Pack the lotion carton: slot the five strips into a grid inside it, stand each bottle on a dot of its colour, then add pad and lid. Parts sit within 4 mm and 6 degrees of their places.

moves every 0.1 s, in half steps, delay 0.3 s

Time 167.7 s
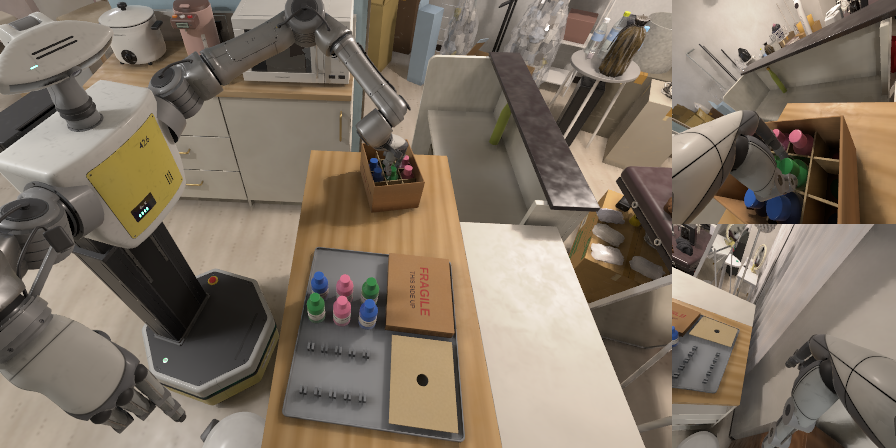C552 R439614279500600500588500452072t509490633i517608636m506547581r489543572e341594259 L542694464500600500434500425013t515470634i517431636m507452568r489455560e476597500

Lt500503500i500497500m500500501r500500501
Lt500500499m500501506r500501505
Lt500499500m500502508r500501507
Lm500503506r500500507
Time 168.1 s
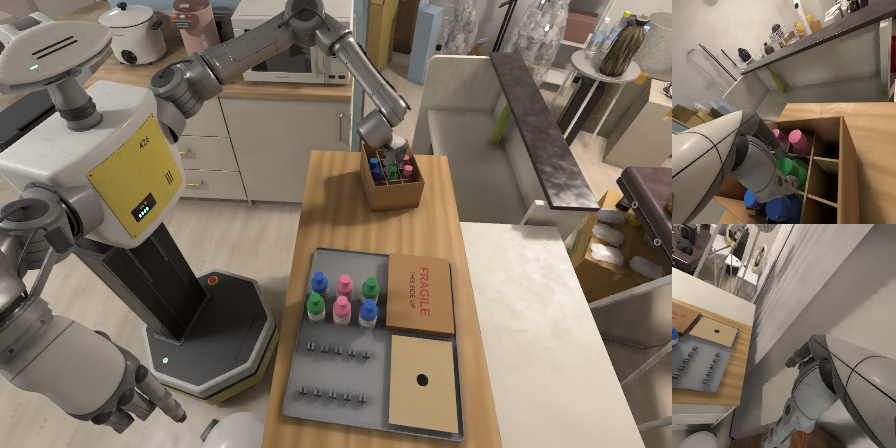C552 R439614279500600500588500452072t509490633i517608636m506547581r489543572e341594259 L542694464500600500434500425017t515473634i516428636m507452568r489455560e476597500

Lt500499500m500500505r500501506
Lm499499504
Lm499499504
L498498501r500500501
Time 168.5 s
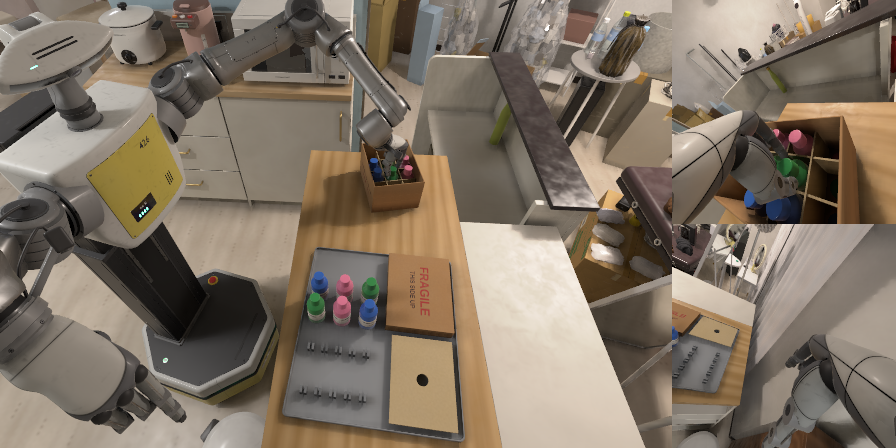C552 R439614279500600500588500452072t509490633i517608636m506547581r489543572e341594259 L542693464500600500434500425017t515473634i517426636m507454575r489456567e476597500

L498490501
L499478502m500499501
L498458507
L495448518
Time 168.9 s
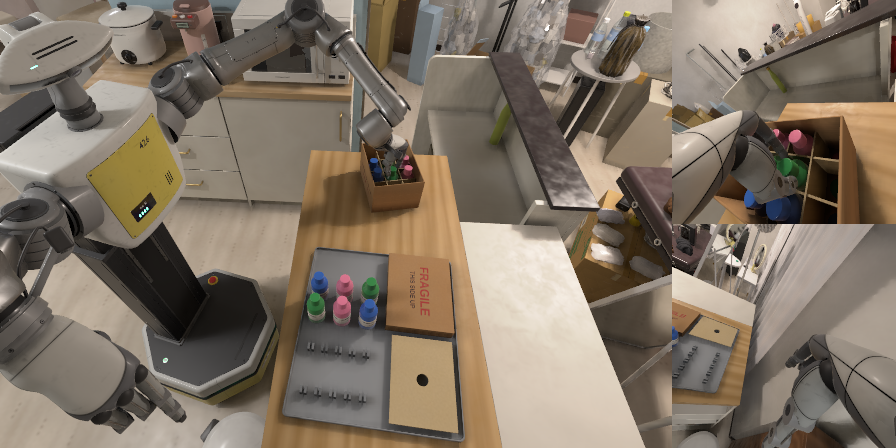C552 R439614279500600500588500452072t509490633i517608636m506547581r489543572e341594259 L542693464500600500434500425016t515472634i517426636m506454579r489457571e476597500

L491464540
L489488555
L491502548
L494502531
